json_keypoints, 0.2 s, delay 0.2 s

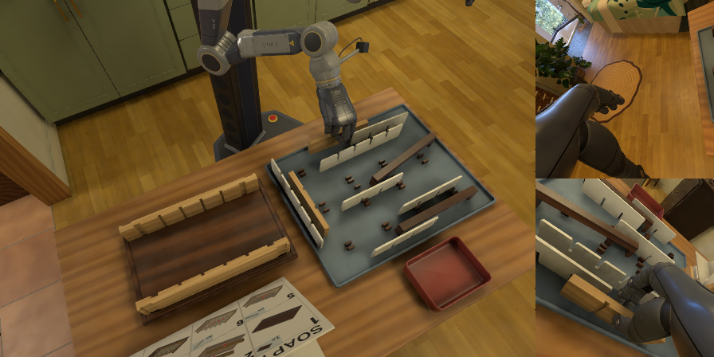R 420 -220 53, 0 0 -100, 84 -54 0, 7, tips 16 36 124, 24 58 125, 6 58 125, -10 40 59, -21 40 54. L 493 114 266, 0 0 -100, -100 0 0, 96, tips 15 12 123, 21 -106 124, 4 -106 125, -13 -107 122, -28 -104 102. Base. Camera 603 -761 759, -32 40 -86, 83 55 -5
{"right": {"points": [420.3, -220.5, 172.8, 408.8, -212.8, 52.8, 431.2, -227.2, 52.7], "thumb": [15.8, 36.1, 124.2], "index": [24.3, 57.9, 125.1], "middle": [6.5, 57.7, 125.4], "ring": [-9.6, 39.9, 59.4], "little": [-21.3, 39.8, 53.9]}, "left": {"points": [493.2, 113.4, 385.9, 435.0, 113.5, 266.0, 551.0, 113.5, 265.7], "thumb": [15.0, 12.0, 123.1], "index": [21.1, -105.7, 124.2], "middle": [4.0, -106.2, 125.3], "ring": [-12.6, -106.9, 121.5], "little": [-28.2, -104.4, 102.2]}, "base": [0.0, 0.0, 0.000]}

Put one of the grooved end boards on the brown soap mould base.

{"right": {"points": [421.6, -220.4, 210.6, 412.9, -214.5, 90.6, 429.8, -225.3, 90.5], "thumb": [17.4, 56.9, 115.9], "index": [21.3, 47.9, 121.1], "middle": [5.4, 48.6, 120.8], "ring": [-10.6, 41.7, 55.9], "little": [-21.4, 41.2, 51.6]}, "left": {"points": [493.0, 113.3, 385.9, 434.9, 113.4, 265.9, 550.9, 113.4, 265.8]}, "base": [-0.2, 0.0, 0.000]}
